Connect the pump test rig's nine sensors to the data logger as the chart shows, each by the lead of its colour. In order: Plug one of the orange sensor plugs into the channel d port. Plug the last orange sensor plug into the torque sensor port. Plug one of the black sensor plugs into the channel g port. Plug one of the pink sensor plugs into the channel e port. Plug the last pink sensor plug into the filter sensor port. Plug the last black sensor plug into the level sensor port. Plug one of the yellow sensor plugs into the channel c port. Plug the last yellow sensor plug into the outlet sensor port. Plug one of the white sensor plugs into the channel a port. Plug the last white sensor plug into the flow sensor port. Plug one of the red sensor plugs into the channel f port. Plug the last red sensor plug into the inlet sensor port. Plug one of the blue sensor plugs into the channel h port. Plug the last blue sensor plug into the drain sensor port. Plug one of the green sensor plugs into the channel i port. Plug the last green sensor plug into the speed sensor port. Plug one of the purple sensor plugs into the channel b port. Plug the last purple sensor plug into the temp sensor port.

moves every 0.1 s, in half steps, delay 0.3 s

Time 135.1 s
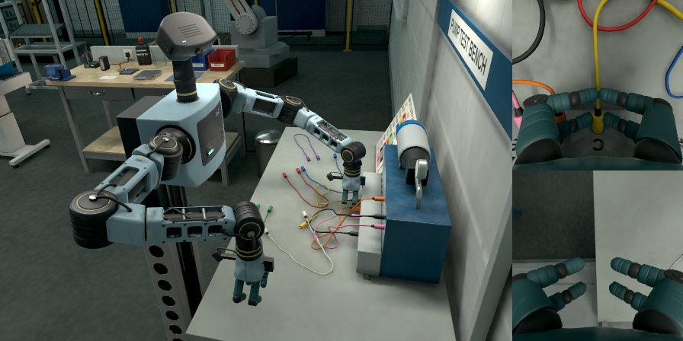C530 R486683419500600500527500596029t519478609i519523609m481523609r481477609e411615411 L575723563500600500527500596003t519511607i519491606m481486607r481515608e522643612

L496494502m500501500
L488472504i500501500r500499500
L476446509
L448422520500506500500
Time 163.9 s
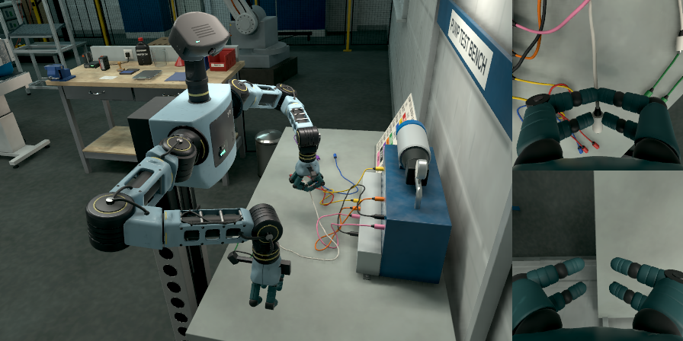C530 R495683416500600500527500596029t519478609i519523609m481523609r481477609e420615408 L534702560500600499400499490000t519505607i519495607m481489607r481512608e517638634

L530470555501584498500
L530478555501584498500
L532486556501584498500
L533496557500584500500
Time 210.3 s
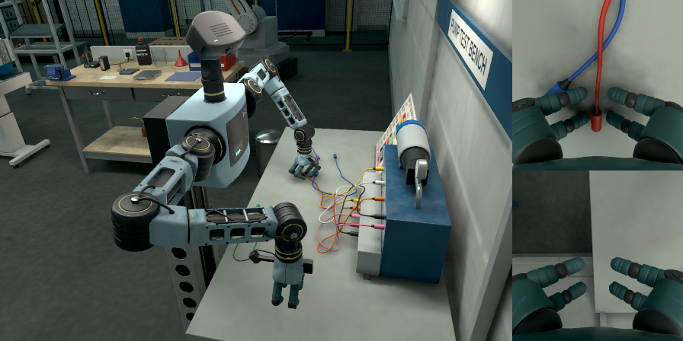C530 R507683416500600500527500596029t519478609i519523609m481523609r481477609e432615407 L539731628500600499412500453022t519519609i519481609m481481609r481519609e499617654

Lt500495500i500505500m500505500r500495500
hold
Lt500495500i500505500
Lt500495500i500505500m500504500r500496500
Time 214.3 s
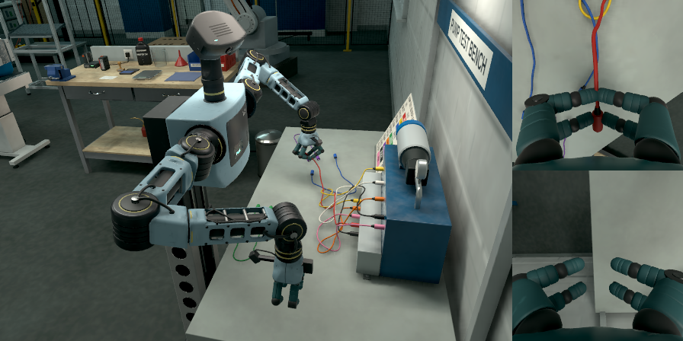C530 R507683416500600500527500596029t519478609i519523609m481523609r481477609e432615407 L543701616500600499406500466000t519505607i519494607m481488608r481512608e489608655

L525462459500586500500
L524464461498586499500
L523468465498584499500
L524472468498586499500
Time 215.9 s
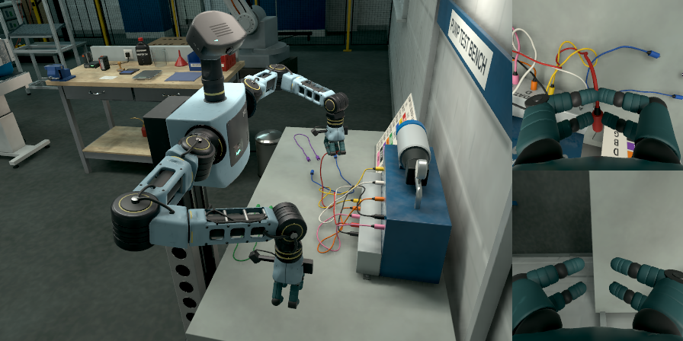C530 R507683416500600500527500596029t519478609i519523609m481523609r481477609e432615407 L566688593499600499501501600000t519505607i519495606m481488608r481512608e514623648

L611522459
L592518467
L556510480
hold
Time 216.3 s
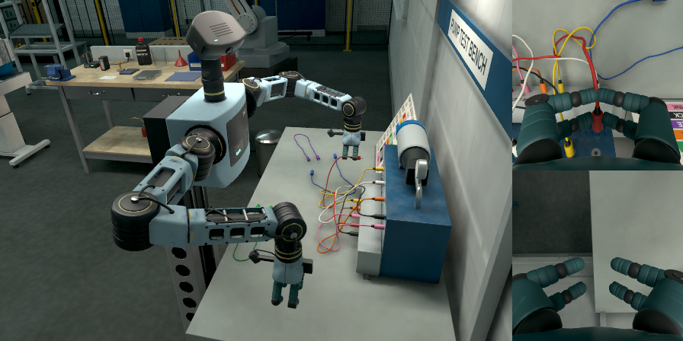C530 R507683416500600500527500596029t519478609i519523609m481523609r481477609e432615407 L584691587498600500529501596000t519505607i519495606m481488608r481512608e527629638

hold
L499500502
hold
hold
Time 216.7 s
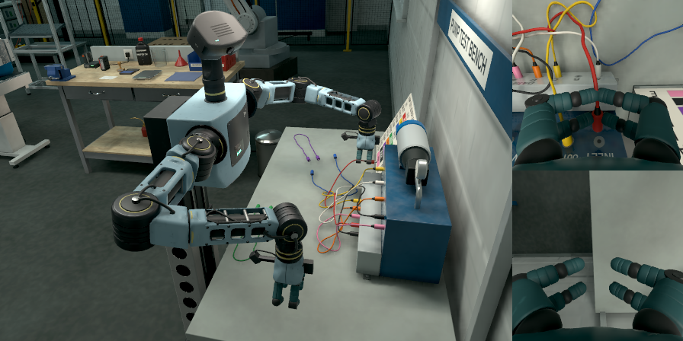C530 R507683416500600500527500596029t519478609i519523609m481523609r481477609e432615407 L591693585499600500529500596000t519505607i519495606m481488608r481512608e532631633

hold
hold
hold
hold
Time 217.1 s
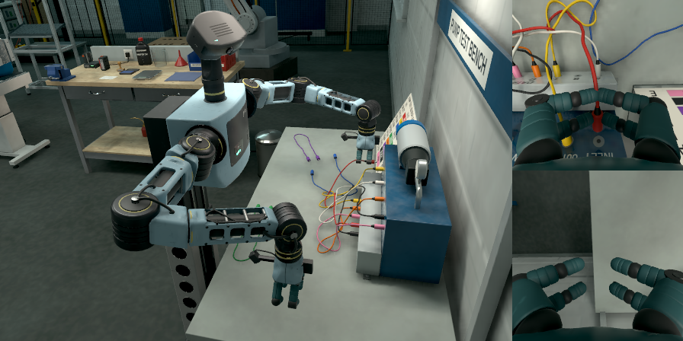C530 R507683416500600500527500596029t519478609i519523609m481523609r481477609e432615407 L591693585500600500529500596000t519505607i519495606m481488608r481512608e532631633

hold
L510500499
L524500496500498500500
L527500493
L526498495
L520498493
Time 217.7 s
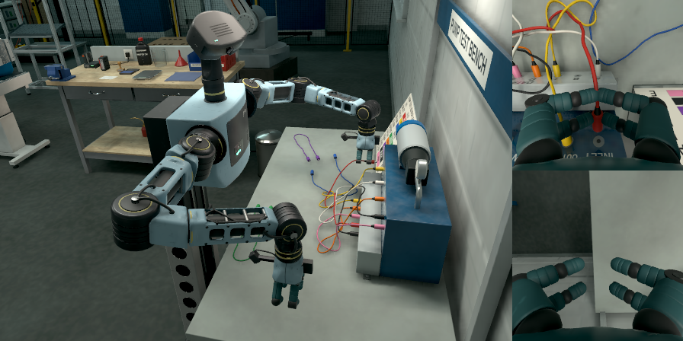C530 R507683416500600500527500596029t519478609i519523609m481523609r481477609e432615407 L592693585500600500529500596000t519505607i519495606m481488608r481512608e533631632

L519498495
L519498495
L519498495
L524498496
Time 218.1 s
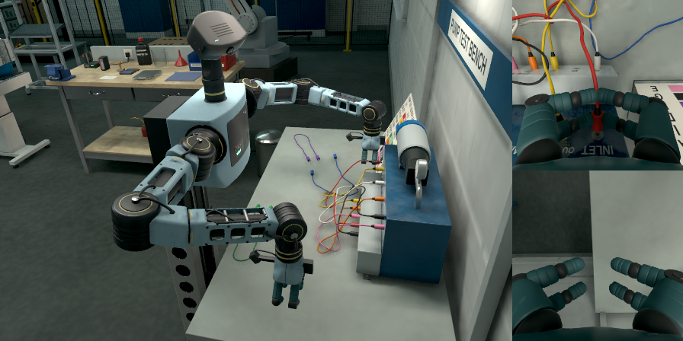C530 R507683416500600500527500596029t519478609i519523609m481523609r481477609e432615407 L597693584499600500528500596000t519505607i519495606m481488608r481512608e535632628

L526500492
L525500494
L516502496m500520482
L504498500
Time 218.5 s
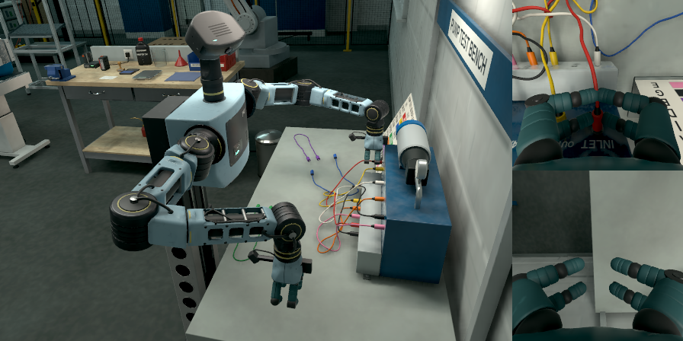C530 R507683416500600500527500596029t519478609i519523609m481523609r481477609e432615407 L599693583500600500528500596000t519505607i519495606m481488608r481512608e537632626

L496500502
L493500503
hold
hold
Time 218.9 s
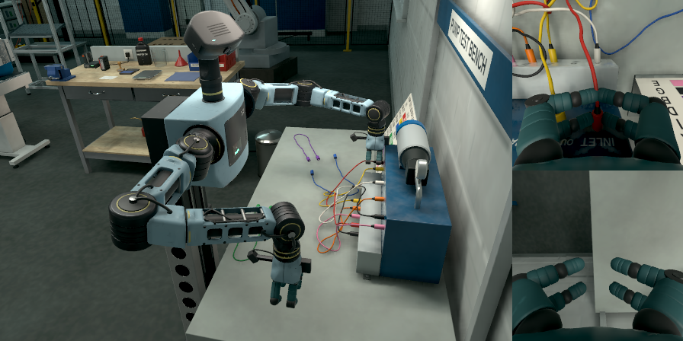C530 R507683416500600500527500596029t519478609i519523609m481523609r481477609e432615407 L599693583500600500528500596000t519505607i519495606m481488608r481512608e537632626

hold
hold
hold
hold
hold
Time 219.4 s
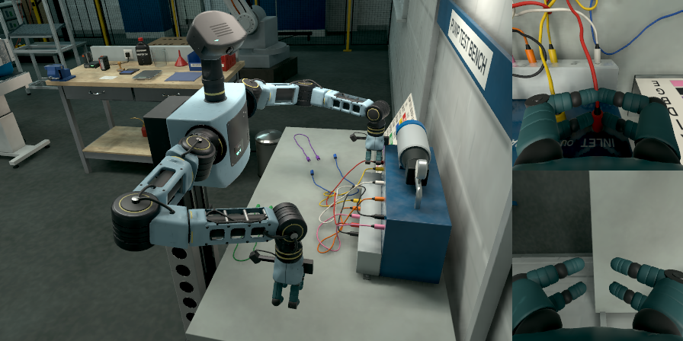C530 R507683416500600500527500596029t519478609i519523609m481523609r481477609e432615407 L599693583500600500528500596000t519505607i519495606m481488608r481512608e536632627

L496498502
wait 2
Lt500491492i500514487m500517485r500482485
Lt500501497i500503495m500508493r500492493
Lt500513501i500488501m500494499r500505499
Lt500514502i500483503m500489501r500511501
Lt500516502i500482503m500489501r500511501
L496500502t500509501i500488502
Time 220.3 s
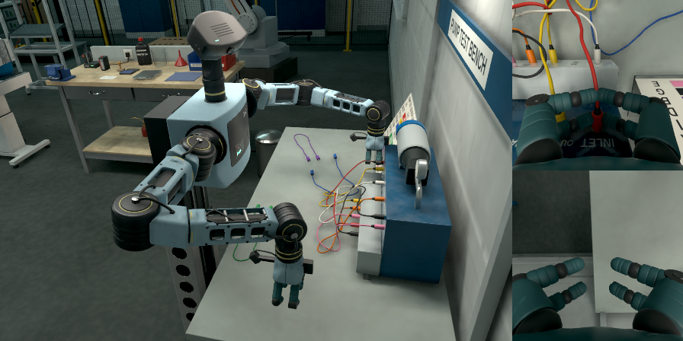C530 R507683416500600500527500596029t519478609i519523609m481523609r481477609e432615407 L599693583500600500528500596000t519507607i519494606m481488608r481512608e536632627

Li500496501m500497501r500503501
L499500502t500501500
L493486503t500499500i500501500
L480460507
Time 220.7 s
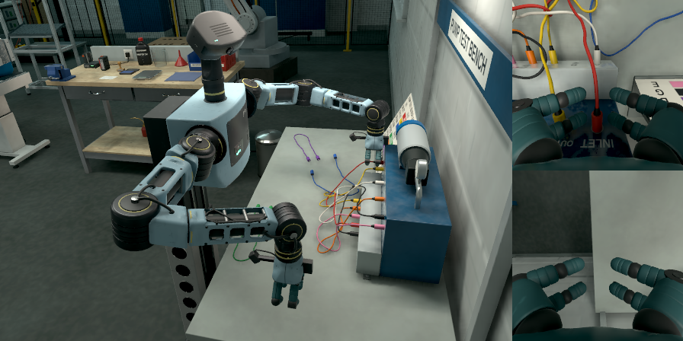C530 R507683416500600500527500596029t519478609i519523609m481523609r481477609e432615407 L599693583500600500528500596030t519523609i519477609m481477609r481523609e536632627

L449444516500498500500
L407446526500492500500
L376462542500478500500
L360482558499456502500
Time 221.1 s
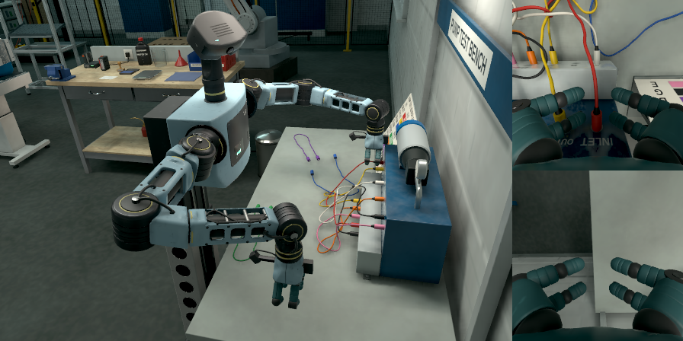C530 R507683416500600500527500596029t519478609i519523609m481523609r481477609e432615407 L598691583500600500528500596029t519523609i519477609m481477609r481523609e536632628

L375498576499436502500
L406514595500424504500
L444524609500418504500
L478532615500416504500
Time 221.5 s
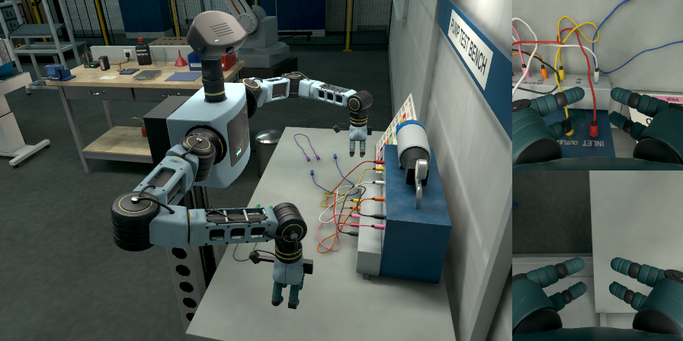C530 R507683416500600500527500596029t519478609i519523609m481523609r481477609e432615407 L579684590501600500513500599029t519522609i519477609m481477609r481523609e520625644

L499534614501416503500
L510534611499416502500
L516532610500416500500
L517532611500416500500
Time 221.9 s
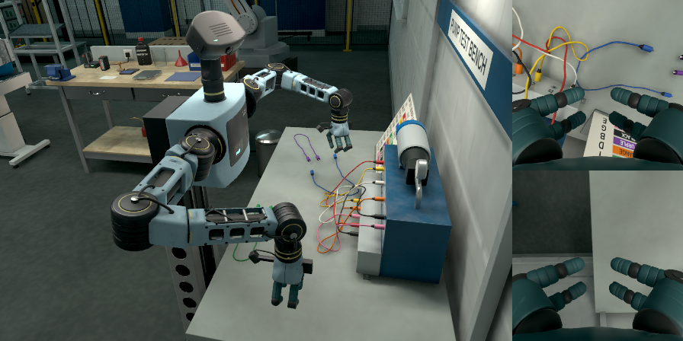C530 R507683416500600500527500596029t519478609i519523609m481523609r481477609e432615407 L569688607500600500468500595029t519522609i519477609m481477609r481523609e507619651

L520532615500416500500
L520532617502418501500
L524536624503418499500
L526542632503418499500
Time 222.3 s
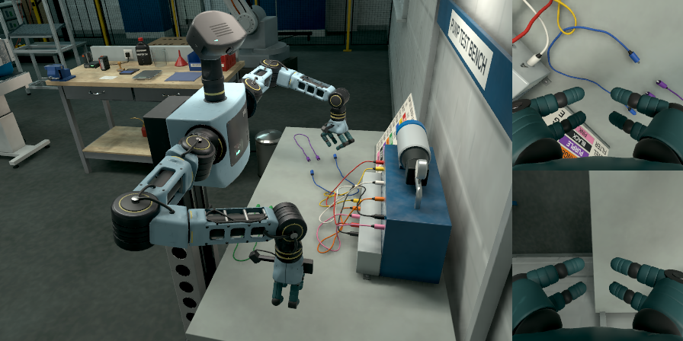C530 R507683416500600500527500596029t519478609i519523609m481523609r481477609e432615407 L572694625499600499428500569029t519522609i519477609m481477609r481523609e504617652

L525556634501422498500
L523574626501430498500
L516586601501448498500
L509588566
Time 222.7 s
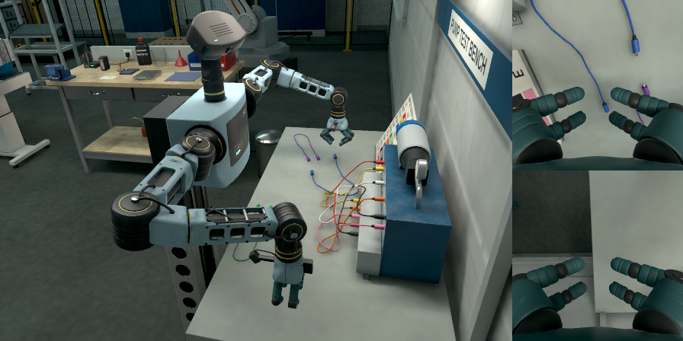C530 R507683416500600500527500596029t519478609i519523609m481523609r481477609e432615407 L576700646499600499404499529029t519522609i519477609m481477609r481523609e506619652

L503570534504488498500
L499542513
hold
hold
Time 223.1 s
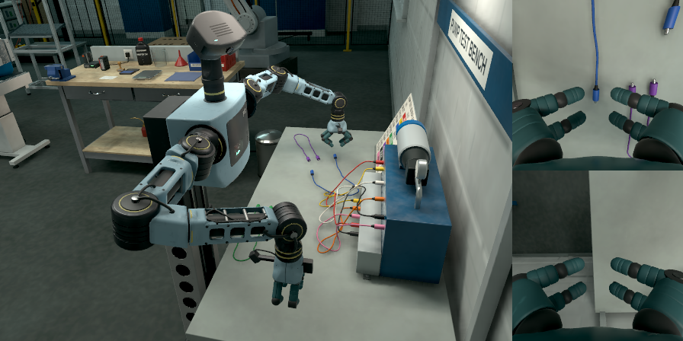C530 R507683416500600500527500596029t519478609i519523609m481523609r481477609e432615407 L579714662499600498400499501029t519522609i519477609m481477609r481523609e512626649

hold
hold
hold
hold
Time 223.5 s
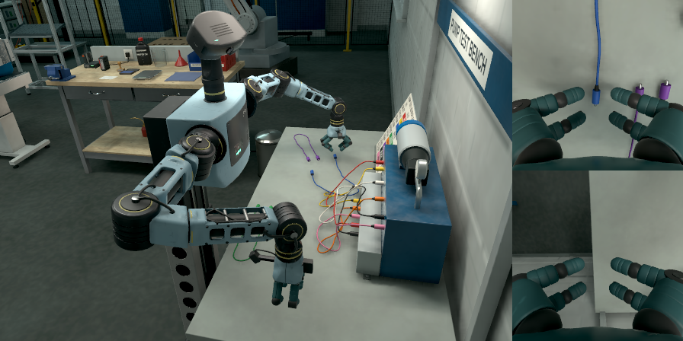C530 R507683416500600500527500596029t519478609i519523609m481523609r481477609e432615407 L579717663500600499400500500029t519522609i519477609m481477609r481523609e512627648

hold
hold
L499498497
L500498496
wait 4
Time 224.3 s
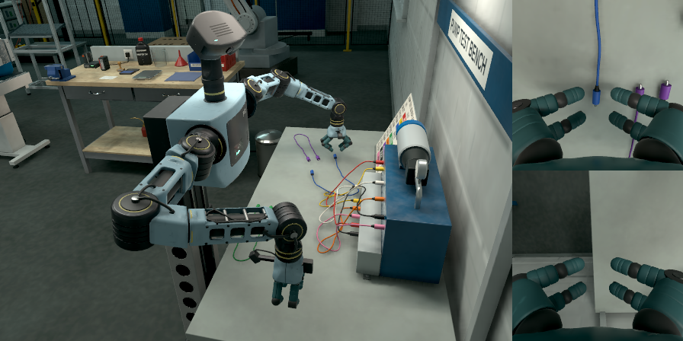C530 R507683416500600500527500596029t519478609i519523609m481523609r481477609e432615407 L579717662500600499400500500029t519522609i519477609m481477609r481523609e512627648

L497524498500506500500t500499500i500503499m500503499r500497499
L496550495498512499500t500494497i500510495m500510495r500490495
L497570493498512499500t500498499i500504498m500504498r500496498
L498570496t500492496i500511494m500511494r500489494
L498556499500504500500t500499500i500502500m500502500r500498500
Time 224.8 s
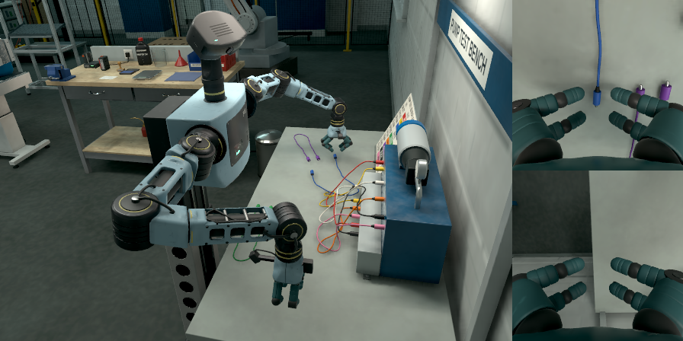C530 R507683416500600500527500596029t519478609i519523609m481523609r481477609e432615407 L579719662500600499400500502027t519522609i519478609m481478609r481522609e513629647

L498538499t500501502i500497503m500497503r500503503
hold
hold
hold
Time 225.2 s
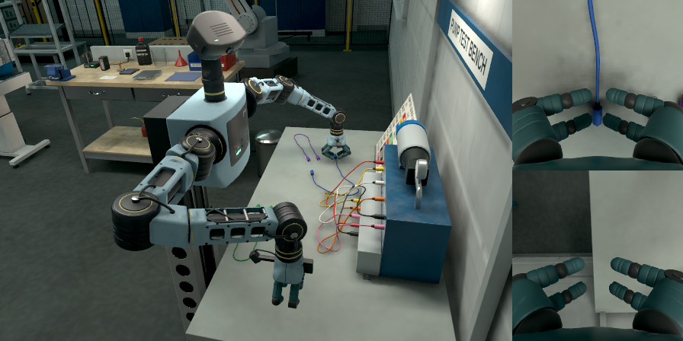C530 R507683416500600500527500596029t519478609i519523609m481523609r481477609e432615407 L579730661500600498400500506013t519516607i519487605m481486605r481513605e517635644

hold
Lr500502501
Lm500498502
Lt500495500i500504500m500504501r500496501
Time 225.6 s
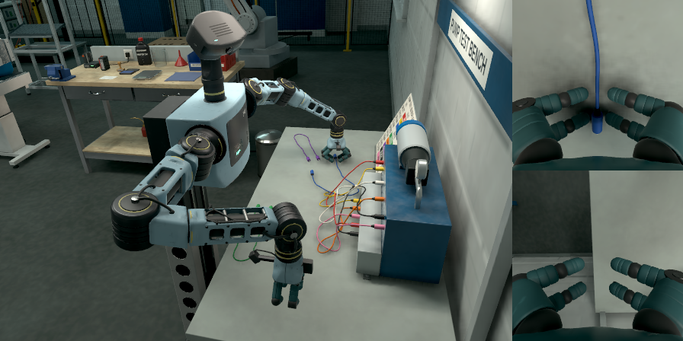C530 R507683416500600500527500596029t519478609i519523609m481523609r481477609e432615407 L579731661500600499400500507021t519519609i519482609m481482608r481518608e517635644

hold
Li500505500
Lt500495500i500505500m500504500r500496500
Lt500495500i500505500m500500501r500500501
Li500505500
Lt500495500i500505500
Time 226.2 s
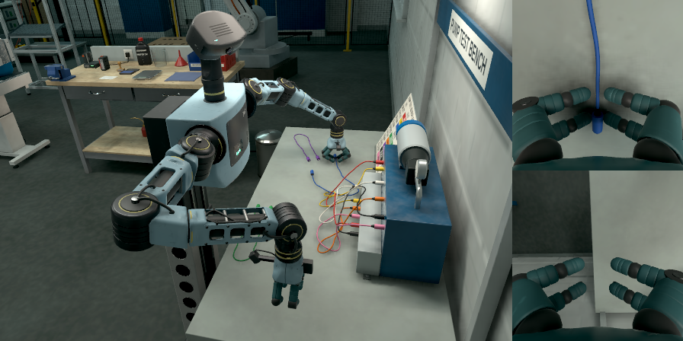C530 R507683416500600500527500596029t519478609i519523609m481523609r481477609e432615407 L579731661500600499400500507012t519514609i519486609m481485609r481515609e517635644

Lt500495500i500505500
Lt500495500i500505500
Lt500495500i500505500
Lt500497498i500504497m500504498r500496498
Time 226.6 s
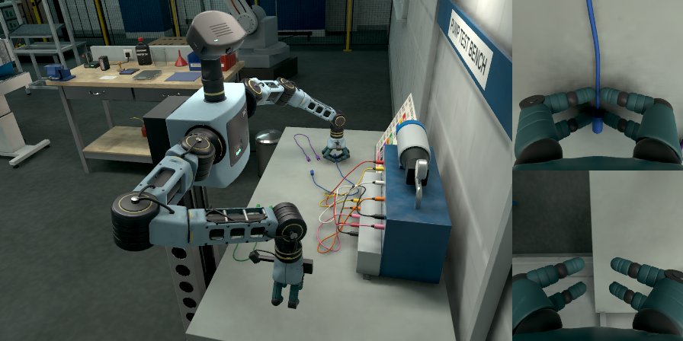C530 R507683416500600500527500596029t519478609i519523609m481523609r481477609e432615407 L579731661500600499400500507001t519508609i519491609m481486609r481514609e517635644

Lt500492493i500513490m500513491r500487491
Lt500487487i500519481m500520483r500480483
Lt500486486i500521479m500521481r500479481
L498488499m500520482r500480482
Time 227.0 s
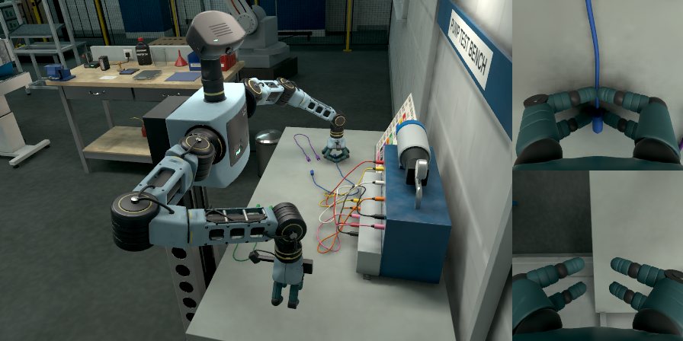C530 R507683416500600500527500596029t519478609i519523609m481523609r481477609e432615407 L579731661500600499400500507000t519506609i519492609m481487608r481513608e517635644

L497466498t500487488i500519481
L495430490
L489390475
L483370462
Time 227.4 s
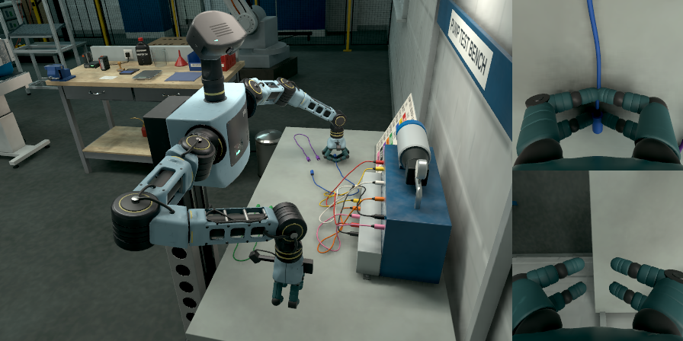C530 R507683416500600500527500596029t519478609i519523609m481523609r481477609e432615407 L579730661500600499400500507000t519505608i519494608m481488608r481512608e516634644

L478370454
L479398462
L487438476
hold
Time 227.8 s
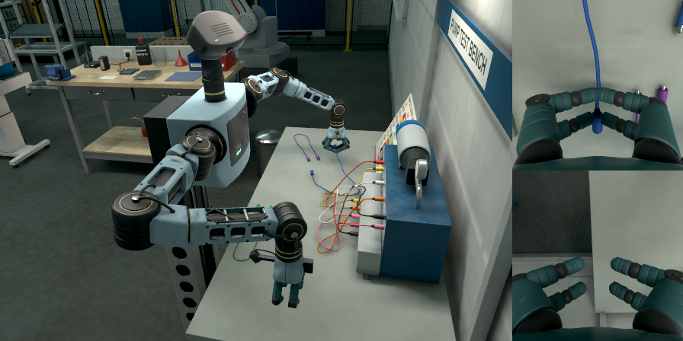C530 R507683416500600500527500596029t519478609i519523609m481523609r481477609e432615407 L577712656500600499400500507000t519505608i519494608m481488608r481512608e508623651

hold
hold
hold
hold
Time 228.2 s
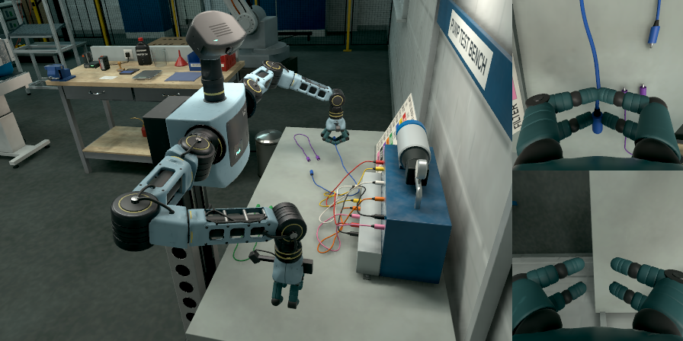C530 R507683416500600500527500596029t519478609i519523609m481523609r481477609e432615407 L576704653500600499400500507000t519505608i519494608m481488608r481512608e505619652

L486492473500506500500
L473484444500512500500
L456474406500524500500
L444466380500532500500
L435460360500542500500
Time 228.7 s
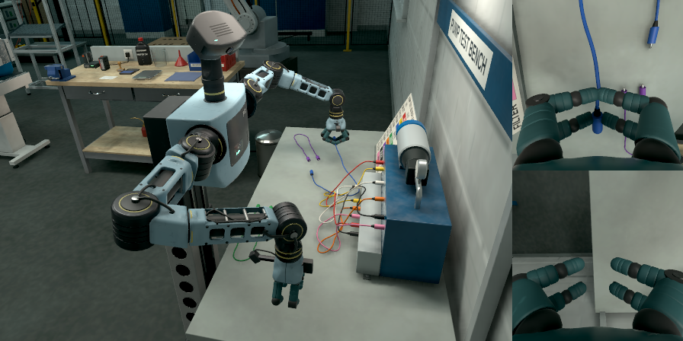C530 R507683416500600500527500596029t519478609i519523609m481523609r481477609e432615407 L575704651500600499400500508000t519505608i519494608m481488608r481512608e504618652

L430458353500548500500
L428458352499552502500
L428460352499556502500
L428460352499558502500
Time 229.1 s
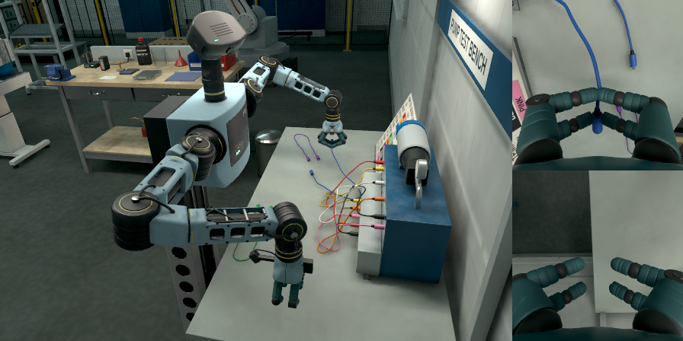C530 R507683416500600500527500596029t519478609i519523609m481523609r481477609e432615407 L567698632500600500404500526000t519505608i519495608m481488608r481512608e499612654

L428460352497562501500
L433462352497564501500
L438466351497564501500
L449476348499566502500e592578460
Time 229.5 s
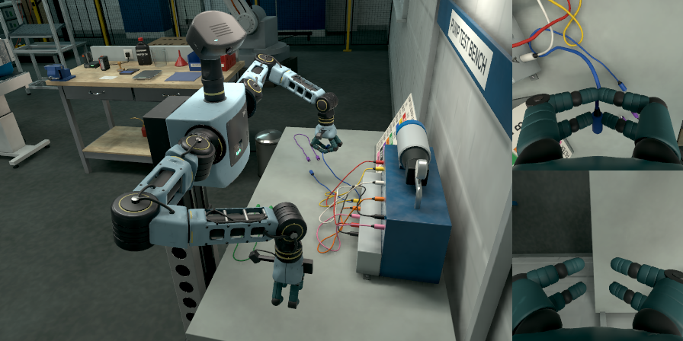C530 R507683416500600500527500596029t519478609i519523609m481523609r481477609e432615407 L556692607500600500416500555000t519505608i519495608m481488608r481512608e500613653

L457488346499566502500
L459504347500566500500
L455518349500564500500
L454532351498562499500
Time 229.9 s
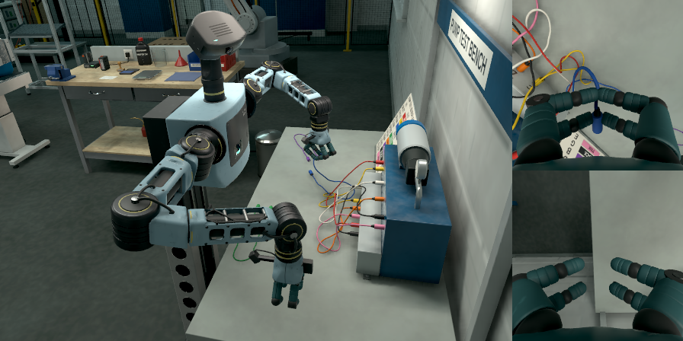C530 R507683416500600500527500596029t519478609i519523609m481523609r481477609e432615407 L547687583500600500441500581000t519505608i519495608m481488608r481512608e513624648

L456542352498560499500
L463548352498558499500
L470552351498556499500e560562357
L476554353498554499500
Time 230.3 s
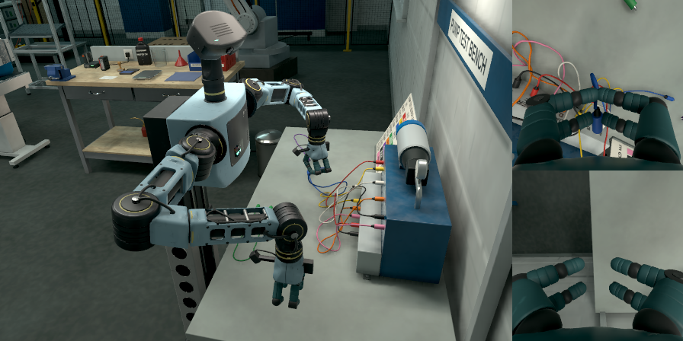C530 R507683416500600500527500596029t519478609i519523609m481523609r481477609e432615407 L541690558499600501474499597000t519505608i519495608m481488608r481512608e531640630

L485558354497550498500
L501566358497546498500
L521578368496540500500
L546588388496526500500
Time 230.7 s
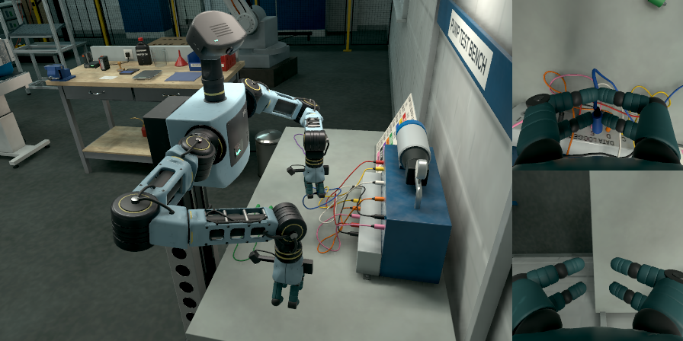C530 R507683416500600500527500596029t519478609i519523609m481523609r481477609e432615407 L536699533499600501506499600000t519505608i519495608m481488608r481512608e540650606

L565592411
L570582442497504498500
L563564465
L542540488
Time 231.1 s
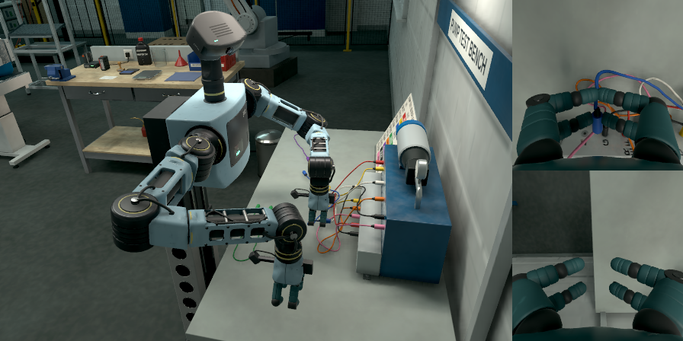C530 R507683415500600500527500596029t519478609i519523609m481523609r481477609e432615407 L541712512499600501527499596000t519505608i519495608m481488608r481512608e540654586

hold
hold
L502502504
hold
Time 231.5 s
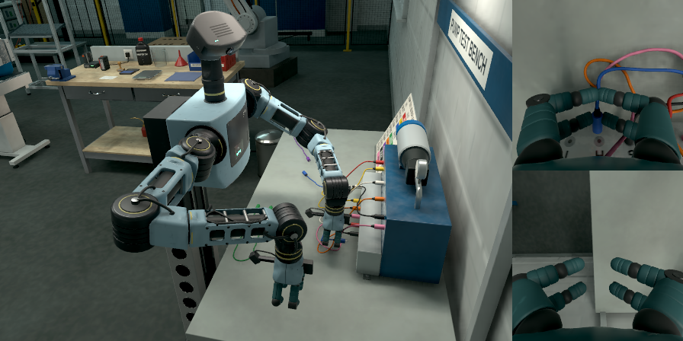C530 R507683416500600500527500596029t519478609i519523609m481523609r481477609e432615407 L549721505499600501528499596000t519505608i519495608m481488608r481512608e539655580

hold
hold
hold
hold
L501500505
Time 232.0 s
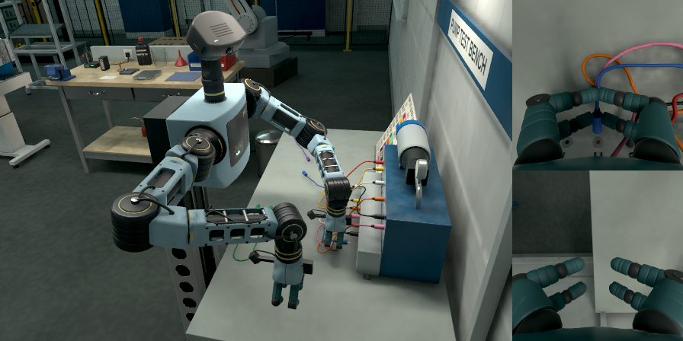C530 R507683416500600500527500596029t519478609i519523609m481523609r481477609e432615407 L551722505500600500527500596000t519505608i519495608m481488608r481512608e539655580

hold
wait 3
L510500499
L521500496500502500500
L526500495
